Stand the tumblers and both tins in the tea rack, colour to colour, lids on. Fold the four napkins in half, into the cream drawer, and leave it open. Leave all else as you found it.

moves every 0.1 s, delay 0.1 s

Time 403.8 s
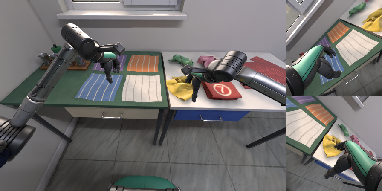C549 R555592339500600500505500600096t515488623i521606624m504606625r487607622l472604602e617556258 L467579350501600499482500402059t515490624i524416625m506416625r490459566l478461559e407575278

L491515486507498499500
L489520482510497499500
L485527477512497499500
L482531474514497498500
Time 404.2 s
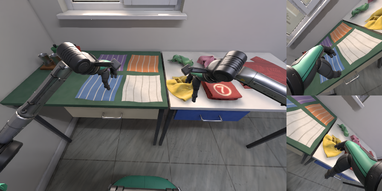C549 R555592339500600500505500600096t515488623i521606624m504606625r487607622l472604602e617556258 L463586345502599511485511402059t515490624i524416625m506416625r490459566l478461559e401578269

L482533472515496498500
L484534471516496498500t500498500i500501500
L484536474516496499500t500499500m500501500
L485538478515497499500t500497500i500503500m500502500
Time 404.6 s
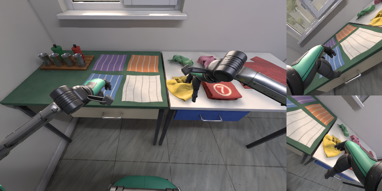C549 R555592339500600500505500600096t515488623i521606624m504606625r487607622l472604602e617556258 L456599335503595532491532406058t515490624i524416625m506416625r490459566l478461559e389579245

L487541482514498499500t500496500
L488544486514498499500t501488499i500506500m500505499r500500498l501500498
L488548489515497499500t500497500i500504500m500504500r500501500l501500500e523519452
L488550492515497500500t500495500i500503500m500503500
